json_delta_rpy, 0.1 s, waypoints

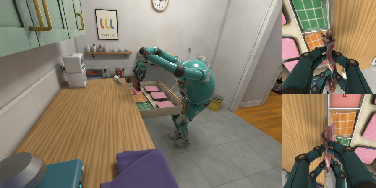R 654 -2 1038, 24 13 -96, -96 -9 -26, 0, tips 0 -15 145, 12 1 147, -12 2 146. L 658 72 1028, 24 -17 -96, 96 -10 26, 0, tips 0 10 147, 12 -8 148, -12 -7 148. Base. Camera 945 1172 1433, -24 -86 -44, -97 26 3

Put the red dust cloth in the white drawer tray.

{"right": {"position": {"x": 0.6, "y": -0.3, "z": 0.4}, "rotation": {"roll": -0.5, "pitch": 0.0, "yaw": 0.0}, "thumb": {"thumb_x": 0.0, "thumb_y": 19.1, "thumb_z": -8.7}, "index": {"index_x": 0.0, "index_y": -14.1, "index_z": -7.3}, "middle": {"middle_x": 0.0, "middle_y": -12.6, "middle_z": -6.5}}, "left": {"position": {"x": 0.3, "y": 0.5, "z": 0.0}, "thumb": {"thumb_x": 0.0, "thumb_y": -23.3, "thumb_z": -12.7}, "index": {"index_x": 0.0, "index_y": 18.7, "index_z": -8.9}, "middle": {"middle_x": 0.0, "middle_y": 18.0, "middle_z": -8.4}}, "base": {"forward": 0.0, "left": -45.7, "turn_left": 0.0}}
